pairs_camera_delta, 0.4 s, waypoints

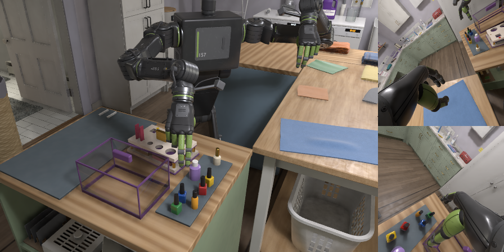R -8 70 880, -1 87 50, -7 50 -86, 96, tips 15 -12 123, 23 106 124, 6 106 125, -10 40 66, -21 39 59. L 425 -244 1179, -1 87 50, 16 -49 86, 32, tips 15 -23 124, 24 -70 125, 7 -70 125, -10 -41 66, -21 -39 60. Base. Camera 698, 1 -87 -50

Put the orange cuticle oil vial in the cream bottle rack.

R: position x=-3 y=+0 z=+0 rotation rx=+0.0 ry=+0.2 rz=-0.2 grip=-1 thumb thumb_x=+0 thumb_y=+0 thumb_z=+0 index index_x=-1 index_y=+0 index_z=+0 middle middle_x=+0 middle_y=-1 middle_z=+0 ring ring_x=+0 ring_y=+0 ring_z=+0 little little_x=+0 little_y=+0 little_z=+0 | L: position x=-3 y=-1 z=+0 rotation rx=-0.1 ry=+0.1 rz=-0.1 thumb thumb_x=+0 thumb_y=+0 thumb_z=+0 index index_x=+0 index_y=+1 index_z=+0 middle middle_x=+0 middle_y=+1 middle_z=+0 ring ring_x=+0 ring_y=+0 ring_z=+0 little little_x=+0 little_y=+0 little_z=+0 | base forward=+25 left=+19 turn_left=-0.2
